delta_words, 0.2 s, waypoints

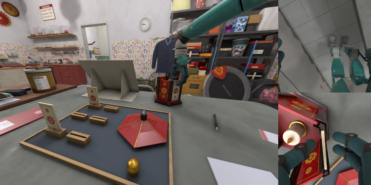R 224 129 529, 1 100 -4, 38 -4 -92, 26, tips 0 -22 146, 12 21 147, -12 21 147. L -396 -61 -38, 0 100 0, 70 0 72, 126, tips 0 75 145, 12 -74 147, -12 -74 147. Base. Head -46 20. Camera 271, 0 34 94, 100 0 0

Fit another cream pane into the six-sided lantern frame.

R up 14 away 1t500500500i500500500m500500500 L right 0 B500500500
